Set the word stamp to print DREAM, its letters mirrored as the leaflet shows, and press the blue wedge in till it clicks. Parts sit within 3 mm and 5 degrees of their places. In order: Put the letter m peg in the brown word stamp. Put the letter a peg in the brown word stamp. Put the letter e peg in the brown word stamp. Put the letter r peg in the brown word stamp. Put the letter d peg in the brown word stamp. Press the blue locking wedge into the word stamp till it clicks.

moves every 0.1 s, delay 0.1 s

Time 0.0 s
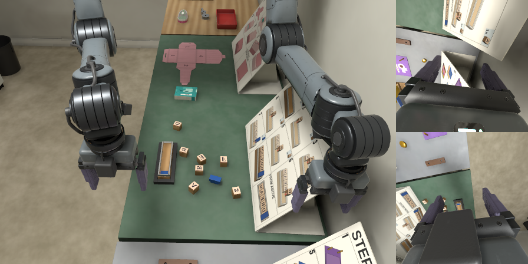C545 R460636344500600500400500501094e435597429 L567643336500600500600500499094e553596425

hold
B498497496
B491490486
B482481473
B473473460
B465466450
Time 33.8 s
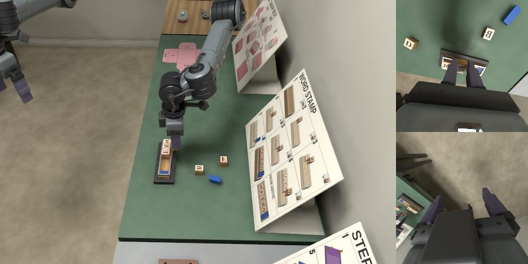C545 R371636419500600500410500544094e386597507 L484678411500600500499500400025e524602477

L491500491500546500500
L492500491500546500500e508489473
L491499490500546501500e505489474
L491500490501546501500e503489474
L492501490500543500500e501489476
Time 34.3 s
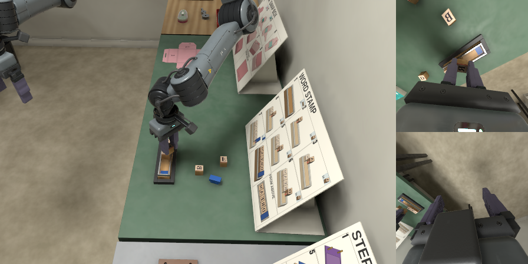C545 R371636419500600500410500544094e386597507 L479678406500600500422500438025e530596460

L493501491500539500500e500490480
L495502494500530500500
L496503496500521500500
L498503498500511500500
L499502498500504501500
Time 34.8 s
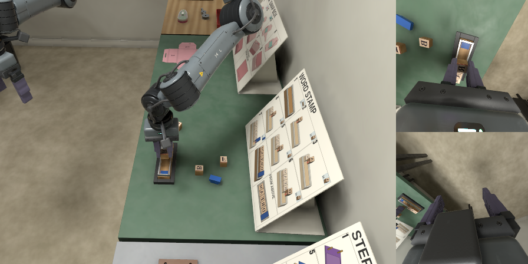C545 R371636419500600500410500544094e386597507 L476679401501600500400501498025e530591450

L500502500
hold
hold
hold
L500503501
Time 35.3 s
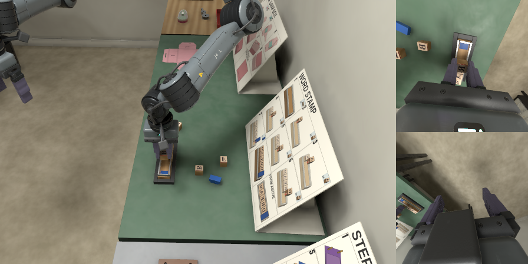C545 R371636419500600500410500544094e386597507 L475680401500600500400500502025e530591450

L500507503
L500510504
L500512502
L500511501
L499509500
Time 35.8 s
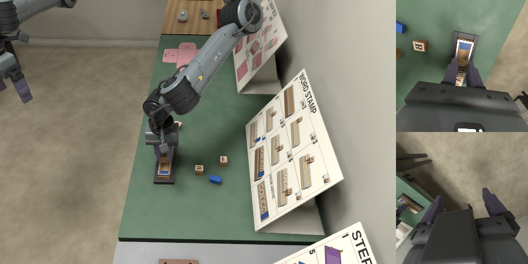C545 R371636419500600500410500544094e386597507 L475685402500600500400500501025e530592451

L500507501
L500505502
L500504503
L500503502
hold
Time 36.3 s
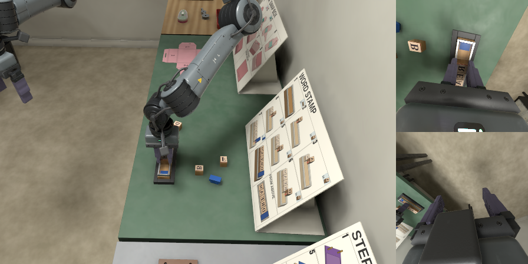C545 R371636419500600500410500544094e386597507 L475688403500600500400500502025e529592451

hold
L500500500500500500517
hold
hold
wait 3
L500500500
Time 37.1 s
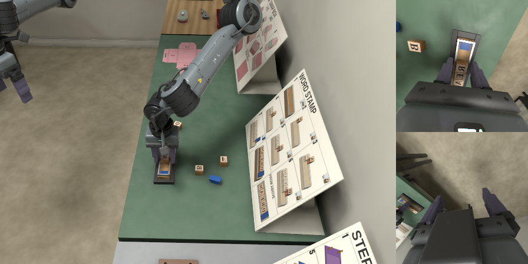C545 R371636419500600500410500544094e386597507 L475688403500600500400500502042e529592451

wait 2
L500496500
L500491500
L501486500500499499500
L501484502500497499500
L501488507500489500500
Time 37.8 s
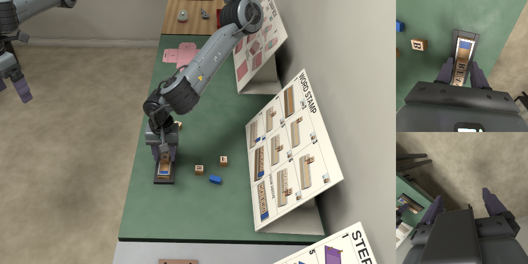C545 R371636419500600500410500544094e386597507 L475684403500600500400500501042e530592451

L502494513500479500500e503508518
L503498520500469500500e502512526
L504500524500460500500e502513532
L505500526500456500500e501513537
L505500528500454500500e499512541
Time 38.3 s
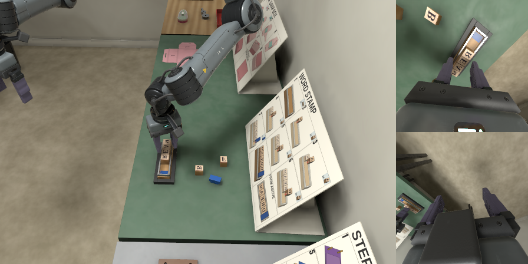C545 R371636419500600500410500544094e386597507 L477681411500600500410500456042e532596462

L504501528500454500500e496511544
L504501527500454500500
L505500527500453500500
L506500527500453500500
L505501528500454500500
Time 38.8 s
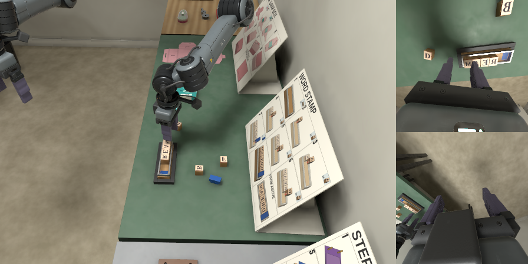C545 R371636419500600500410500544094e386597507 L479680427500600500478500402042e530601486

L505501528500454500500
L505501527500454500500
L505503527500455500500
L505506526500458500500
L505508523499462500500
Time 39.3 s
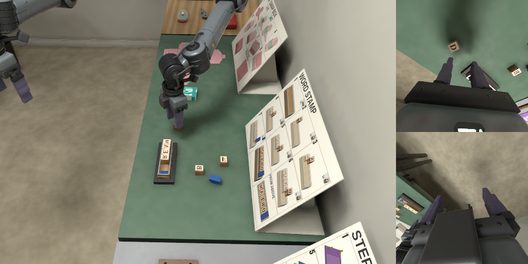C545 R371636419500600500410500544094e386597507 L482681442500600500562500421042e529599510

L503509517499471500500
L502509512500480500500
L501508506500489500500
L500506503500496500500
L500503500
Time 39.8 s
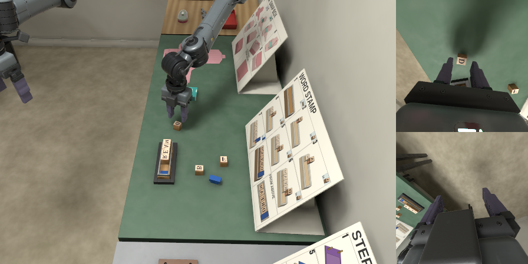C545 R371636419500600500410500544094e386597507 L484686451500600500592500460042e532596517

L500501499
hold
hold
hold
L500506500
L500511499
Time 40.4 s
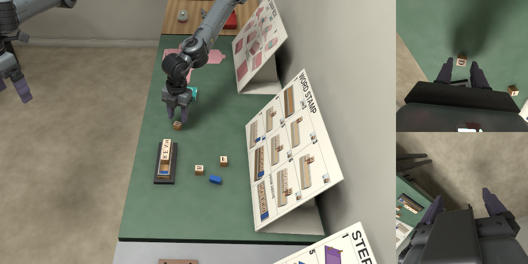C545 R371636419500600500410500544094e386597507 L484687451500600500592500460042e532596517

L500515499500501500500
L500517500500501500460
L500513500500500500460
L500506501500500500460
L500502501
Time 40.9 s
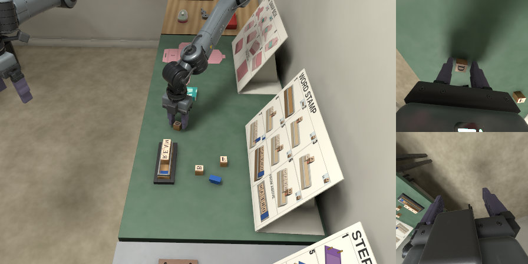C545 R371636419500600500410500544094e386597507 L484694450500600500592500460042e532597513

L500501500500500500460
hold
L500500500
hold
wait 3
L500495500
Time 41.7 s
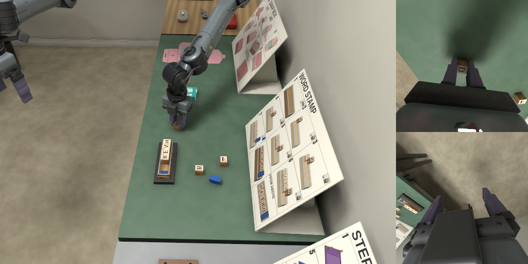C545 R371636419500600500410500544094e386597507 L484695451500600500592500460025e532597513

L500488500500501500500
L500479499500503500500
L499473496500506500500
L498473489500515500500
L496477483500525499500
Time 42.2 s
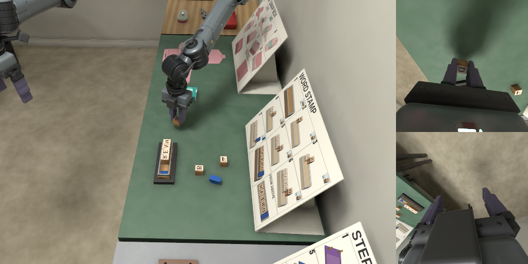C545 R371636419500600500410500544094e386597507 L484686450500600500589500455025e532596516

L496484475500534499500
L495492471501541500500
L495498469501544500500
L495500469500544500500
L495500469500544500500
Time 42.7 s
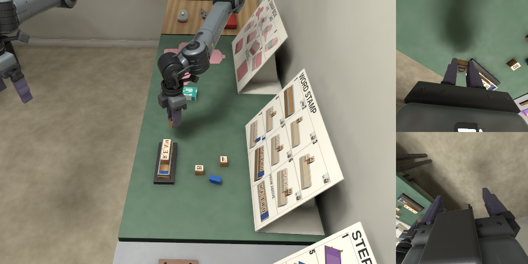C545 R371636419500600500410500544094e386597507 L481679437500600500542500409025e526601506

L494500469500544500500
L494499469500544500500
L496499469501544500500
L495500470501545500500
L495500470500544500500
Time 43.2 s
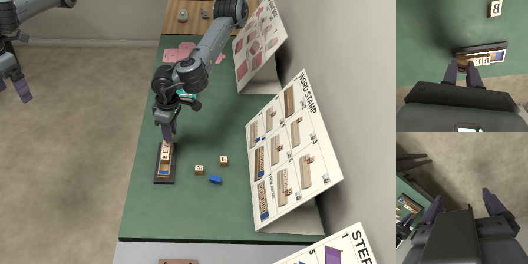C545 R371636419500600500410500544094e386597507 L479679419500600500459500409025e526602480

L495499470500544500500
L495499469500544500500
L495500471500541501500e498487465
L496502475500537501500e496488471
L497503481500529500500e496490478
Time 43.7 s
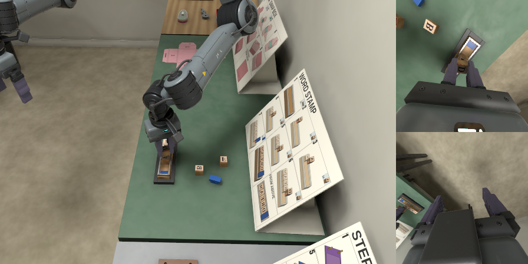C545 R371636419500600500410500544094e386597507 L476679402500600500405500469025e528595456

L498502486500519500500
L498503493500511500500
L500503497
hold
L500501500500500500500
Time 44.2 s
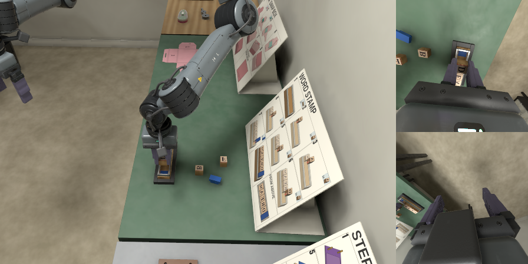C545 R371636419500600500410500544094e386597507 L475680396500600500400500501025e526591448

hold
hold
hold
L500503502
L500507503
L500511503
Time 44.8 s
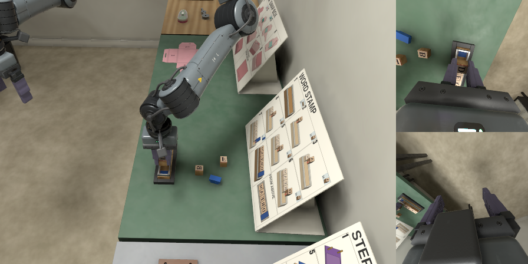C545 R371636419500600500410500544094e386597507 L475681396500600500400500501025e526592448

L500512502
L500511501
L500509501
L500506501
L500504502
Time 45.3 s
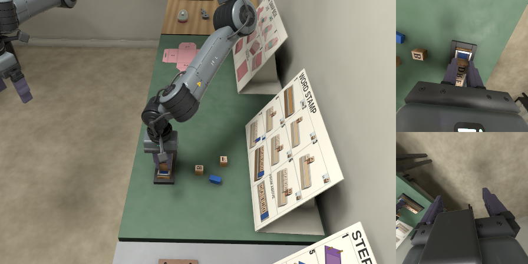C545 R371636419500600500410500544094e386597507 L475687397500600500400500502025e526592449

L500504503
L500503502
L500502501
hold
hold
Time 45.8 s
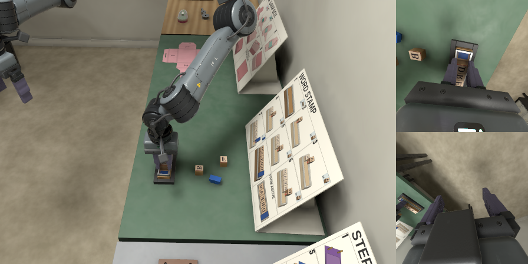C545 R371636419500600500410500544094e386597507 L475689398500600500400500501025e526592449

L500500500500501500517
hold
hold
hold
hold
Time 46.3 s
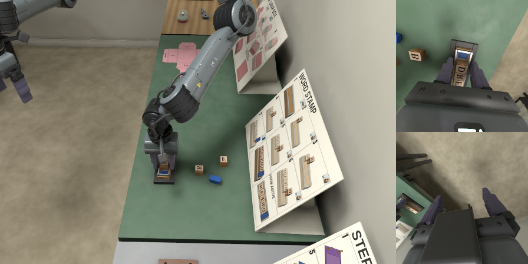C545 R371636419500600500410500544094e386597507 L475689398500600500400500502042e526592449

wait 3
L500496500500500500510
L500490500
L502485499
L504482499
L512486497500502500500
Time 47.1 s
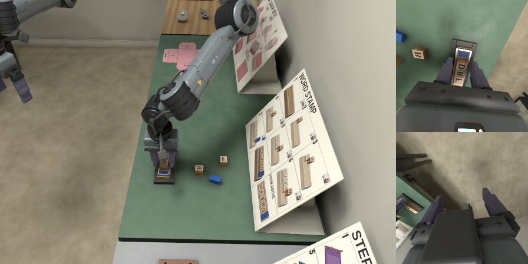C545 R371636419500600500410500544094e386597507 L475685398500600500400500502049e527592449

L521492494500505500500
L533496491500507500500e520492500
L541499489500508500500e523490500
L546502489501510500500e524487498
L547503487500510500500e522485497
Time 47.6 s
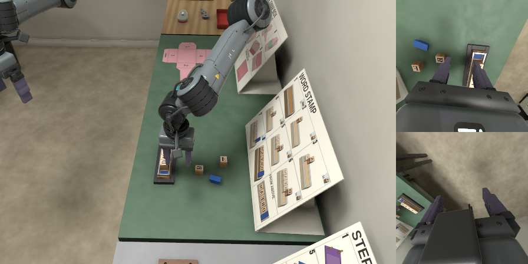C545 R371636419500600500410500544094e386597507 L489681394500600500401500512052e536588449

L545505487500509500500e519486497
L540508489500508500500e514489497
L531509491500507500500
L521509494500505500500
L511508497
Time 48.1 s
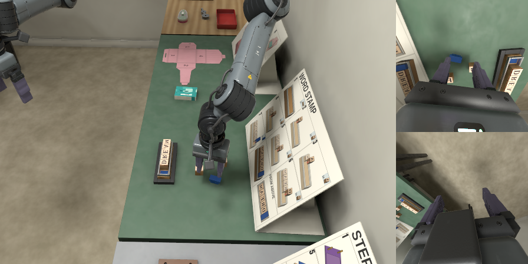C545 R371636419500600500410500544094e386597507 L512684389500600500404500528052e545581447

L504506499
L501503500
hold
hold
L500506501
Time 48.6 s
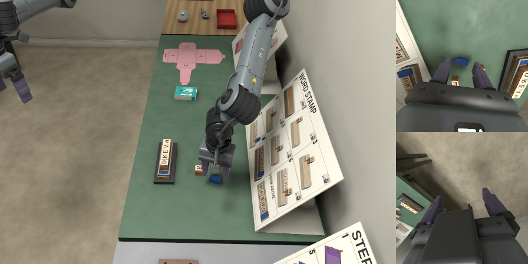C545 R371636419500600500410500544094e386597507 L515686388500600500405500530052e545581447

L500512501500501500500
L500516501
L500517500500500500460
L499513500500500500460
L500507500499500500460
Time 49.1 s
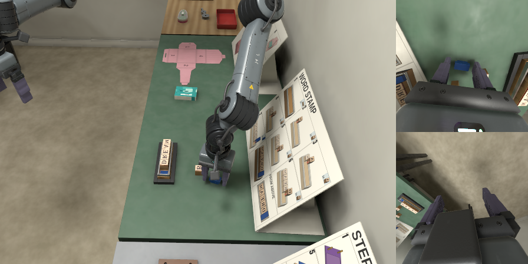C545 R371636419500600500410500544094e386597507 L515694388500600500405500531052e541583446

L500502500
hold
L500500500500500500460
hold
hold
hold
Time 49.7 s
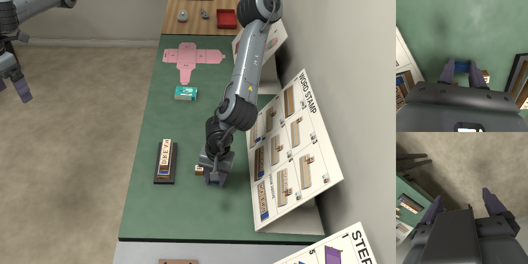C545 R371636419500600500410500544094e386597507 L515695388500600499405500531035e541584446

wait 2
L500495500
L499488500
L498479500
L493472501501498500500
L479471502501495500500
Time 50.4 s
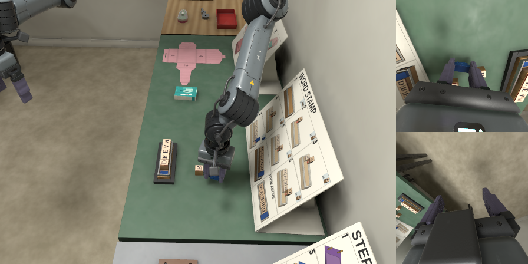C545 R371636419500600500410500544094e386597507 L514688388500600499405501531035e544582447

L465476504500493500500e493506501
L451484505500490500500e480513500
L445491505501488500500e470516497
L444496504500488500500e465515496
L450501504500490500500e467513497
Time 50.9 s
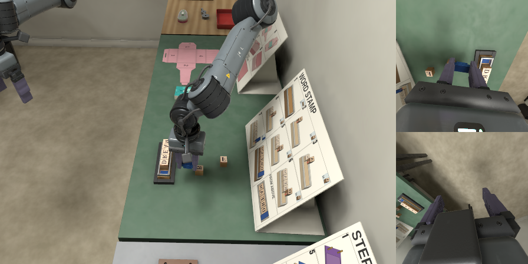C545 R371636419500600500410500544094e386597507 L491678390500600500401500513035e538586446

L461503504500492500500
L473503503500494500500
L486503502
L495502501
L499501500
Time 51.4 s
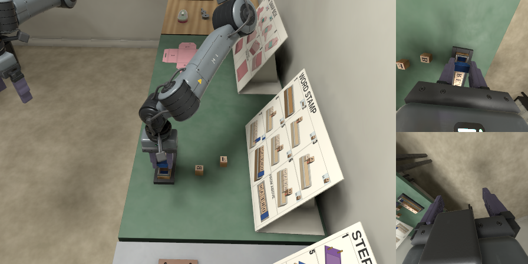C545 R371636419500600500410500544094e386597507 L475680391500600500400500502035e525590445

L500501500
L500501500
hold
hold
L500504501
L501508502500499500500
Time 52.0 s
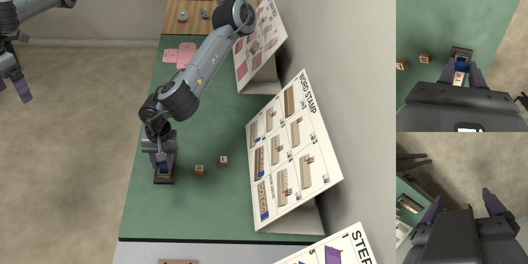C545 R371636419500600500410500544094e386597507 L475680391500600500400500502035e525590445

L501511502
L500512501
L499511501
L500510501
L500508501
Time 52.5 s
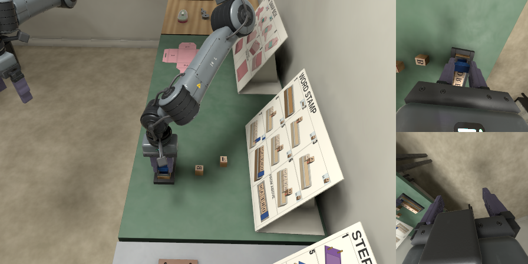C545 R371636419500600500410500544094e386597507 L475686392500600500400500502035e524591445

L500506501
L500504500
L500504500
L500503500
L500504501
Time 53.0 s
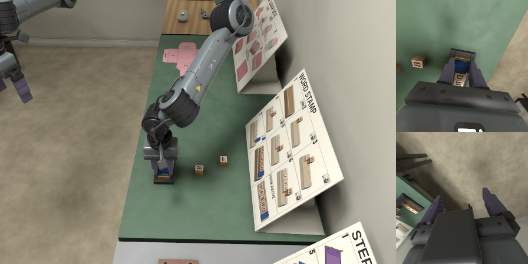C545 R371636419500600500410500544094e386597507 L475689392500600500400500502035e523591446

hold
hold
L500500500
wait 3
L500500500500500500515
L500500500500500500513
hold
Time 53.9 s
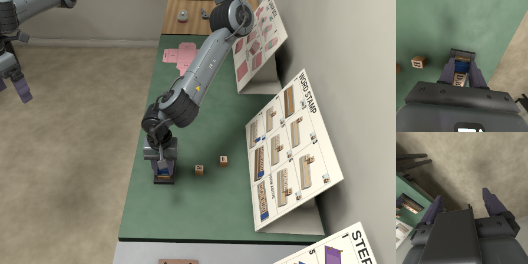C545 R371636419500600500410500544094e386597507 L475689392501600500400501502035e523591445

hold
hold
hold
L500499500500500500540
L500495500500500500540
L501488500500500501540
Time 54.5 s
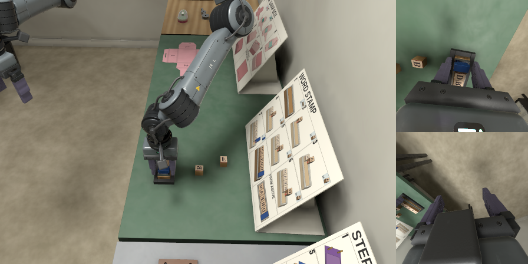C545 R371636419500600500410500544094e386597507 L475689392500600500400500502048e523591445

L501478500500500501540
L501470501500500500540
L500467503500500500534
L500467506
L500467508e506494495
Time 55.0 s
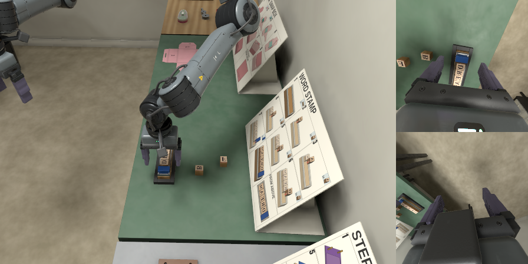C545 R371636419500600500410500544094e386597507 L475676393499600499400499502089e527590446

L499469508e513482482
L500474508e518473474
L502481507e516474477
L501489505e508483486
L500495503e503492493
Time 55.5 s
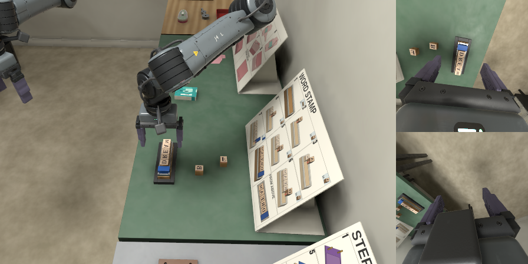C545 R371636419500600500410500544094e386597507 L475661397500600499400500502094e535581438

L500499501501500500500
hold
hold
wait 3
L500500501
hold
